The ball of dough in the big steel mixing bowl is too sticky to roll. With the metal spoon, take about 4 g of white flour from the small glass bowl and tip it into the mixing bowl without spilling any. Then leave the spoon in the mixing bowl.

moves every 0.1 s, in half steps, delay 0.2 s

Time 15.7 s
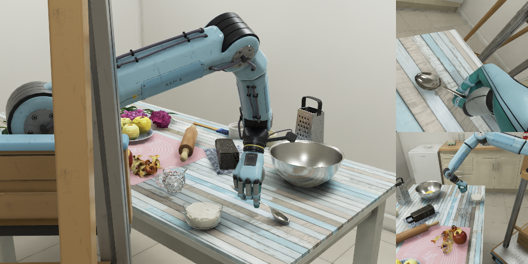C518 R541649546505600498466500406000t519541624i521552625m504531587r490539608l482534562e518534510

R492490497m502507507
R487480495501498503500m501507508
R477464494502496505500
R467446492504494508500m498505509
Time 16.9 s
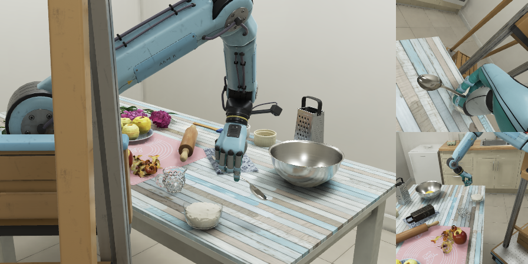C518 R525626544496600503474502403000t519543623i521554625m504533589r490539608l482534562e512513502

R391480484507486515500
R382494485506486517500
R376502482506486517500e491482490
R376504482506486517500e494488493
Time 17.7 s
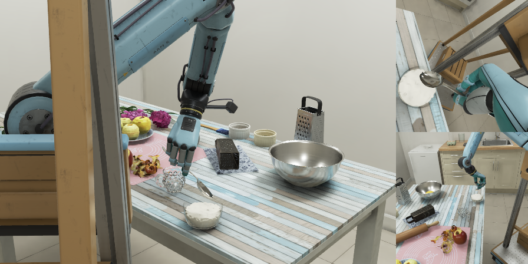C518 R487621539478597508489505401000t519545623i522555626m504534589r490539608l482534562e506501497

R470498495
hold
R494498498499500502500
hold
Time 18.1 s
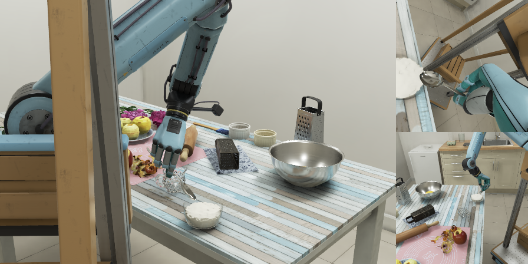C518 R481621538475596509492507401000t519545623i522555626m504534589r490539608l482534562e506501497

hold
hold
R500504500503498503500
R504510499506494507500
R509520499511490510500
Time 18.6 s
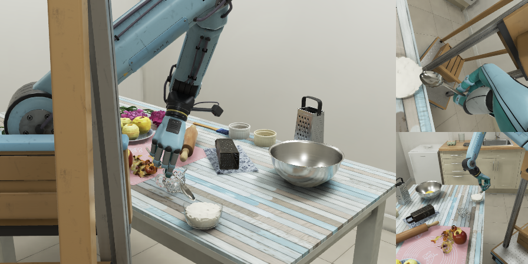C518 R480621538474596508492506401000t519545623i522555626m504534589r490539608l482534562e506501497

R513528500514486514500
R515532499513488511500
R517532500510490508500
R515532499504494499500
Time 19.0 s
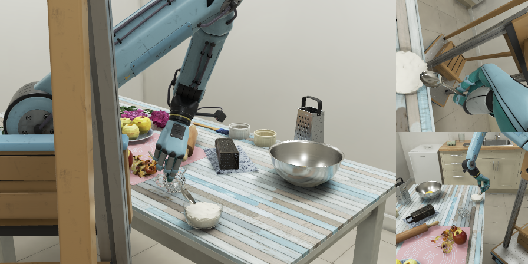C518 R482625539466593513497513401000t519545623i522555626m504534589r490539608l482534562e510505494

R513530498502496494500
R512530496499498491500
R512528496500500487500
R511526498498500482500
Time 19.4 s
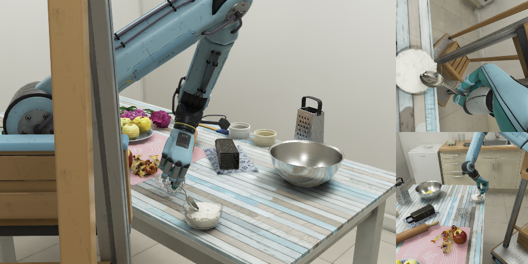C518 R485631539467593513501514401000t519545623i522555626m504534589r490539608l482534562e512509495

R510524497498500476500
R507520498496500469500
R503518497498500465500
R500516500497500463500
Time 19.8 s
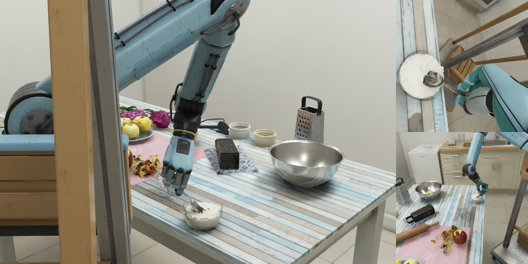C518 R487636538478597512502513401000t519545623i522555626m504534589r490539608l482534563e510509501

R496514499497500461500
R492510499496500458500
R487506500496500458500
R483502500494500457500
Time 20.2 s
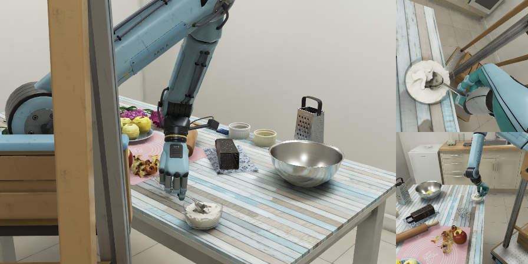C518 R488638538497599511504511401000t519545623i522555626m504534589r490539608l482534562e505507508

R480502501496500458500
R480500501496500458500
R481502499496500458500e444514577
R483502500495500456500e446522578
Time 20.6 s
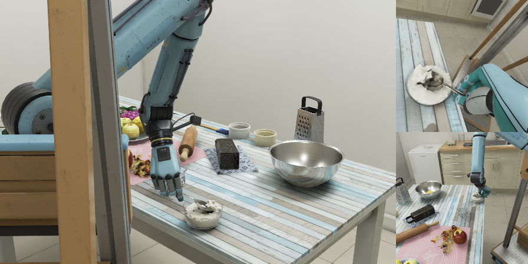C518 R487639538523597508507507400000t519545623i522556626m504534590r490539608l482534562e493505524

R483502500495500456500
R485504501495500456500
R487502500496500458500
R489504500498500465500
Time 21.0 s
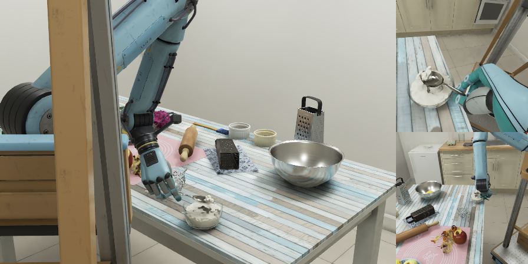C518 R485640539543590506508503400000t519545623i522556626m504534590r490539608l482534562e487508533

R492502499497500473500
hold
R499498497499500491500
hold
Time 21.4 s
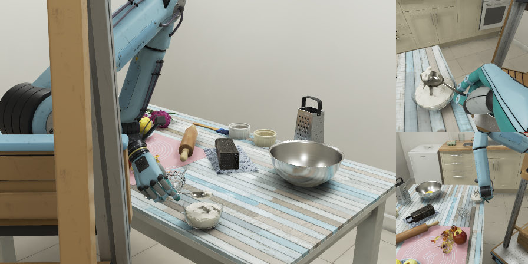C518 R484640539560580504508499400000t519545623i522556626m504534590r490539607l482534562e478514545

hold
R498498499
hold
hold
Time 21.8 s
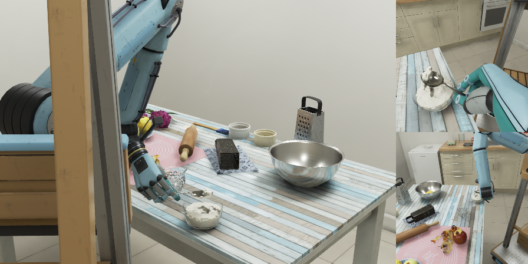C518 R485640539561579504508499400000t519545623i522556626m504534590r490538607l482534562e477514546

hold
hold
R496492499502500507500
R493484502503500516500
R490474503502502529500
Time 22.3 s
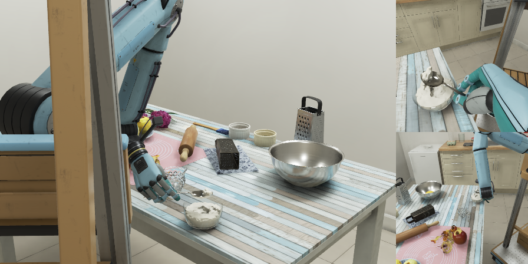C518 R484640539561579504508499400000t519545623i522556626m504534590r490538607l482534562e477514546

R488466504503500539500
R488462504504500546500
R490460505506500549500e552444404
R493460506507500551500
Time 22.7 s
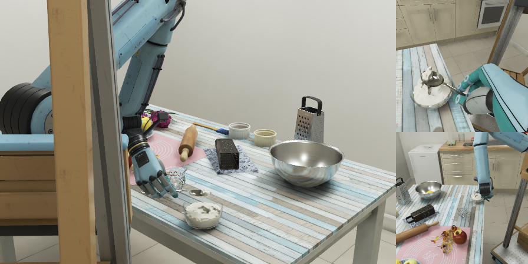C518 R483637539551586505507501400000t519545623i522556626m504534590r490538607l482534562e480508539

R498460506507500551500
R502462505507500551500
R502464505506500549500
R507468505506500549500
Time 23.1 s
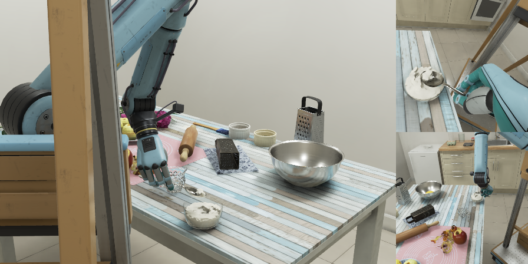C518 R480631541521597508506507400000t519545623i522556626m504534590r490538607l482534562e491498519

R509470505506500549500
R512472502507500550500
R514478503507500550500
R515492501506500543500
